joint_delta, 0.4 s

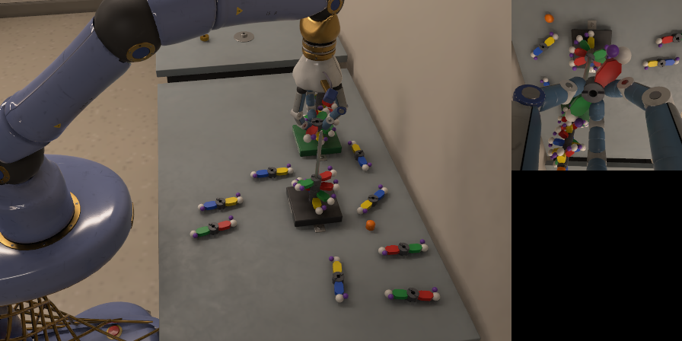R joints 14 42 39 68 -28 79 -127, 613 63 1044, 2 -4 -100, -87 49 -4, 18, tips 0 -22 146, 14 8 144, -11 6 144. Torso joints 534. Base. Camera 380 -711 1675, 11 72 -69, 99 -15 0

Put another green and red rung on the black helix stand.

R469533491453488508506486t500511495i500493499m497498500 B500500500
